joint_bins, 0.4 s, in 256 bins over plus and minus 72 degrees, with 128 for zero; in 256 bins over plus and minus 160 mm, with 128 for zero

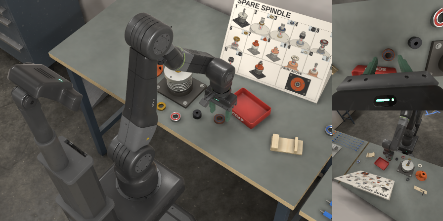R joints 5 27 107 0 47 -5, 428 -95 41, 0 0 -100, 0 100 0, 58. Torso joints 421. Base. Camera -405 -671 1349, 43 45 -78, 64 -77 -9

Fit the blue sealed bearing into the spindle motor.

143 130 107 128 147 113 133 128 128 128 128
